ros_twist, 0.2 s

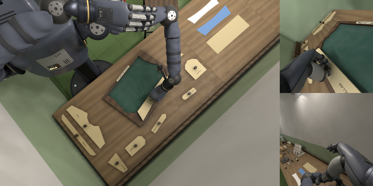R 210 352 699, -25 73 -64, 79 54 30, 96, tips 15 -12 123, 21 106 124, 4 106 125, -13 107 122, -28 104 102. L 401 379 64, 3 -1 -100, -18 98 -2, 10, tips 15 -34 124, 21 -59 125, 4 -58 126, -12 -53 122, -28 -55 109. Camera 524 212 1181, -15 8 -99, 43 91 1

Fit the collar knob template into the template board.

right_twist: {linear: {x: 0.000, y: 0.000, z: 0.000}, angular: {x: 0.00, y: 0.00, z: 0.00}}
right_gripper: {position: 0.096}
right_thumb: {thumb_x: 0.000, thumb_y: 0.000, thumb_z: 0.000}
right_index: {index_x: 0.000, index_y: 0.000, index_z: 0.000}
right_middle: {middle_x: 0.000, middle_y: 0.000, middle_z: 0.000}
right_ring: {ring_x: 0.000, ring_y: 0.000, ring_z: 0.000}
right_little: {little_x: 0.000, little_y: 0.000, little_z: 0.000}
left_twist: {linear: {x: 0.003, y: 0.002, z: -0.032}, angular: {x: -0.03, y: -0.01, z: -0.05}}
left_gripper: {position: 0.000}
left_thumb: {thumb_x: 0.000, thumb_y: 0.000, thumb_z: 0.000}
left_index: {index_x: 0.000, index_y: 0.000, index_z: 0.000}
left_middle: {middle_x: 0.000, middle_y: 0.000, middle_z: 0.000}
left_ring: {ring_x: 0.000, ring_y: 0.000, ring_z: 0.000}
left_little: {little_x: 0.000, little_y: 0.000, little_z: 0.000}
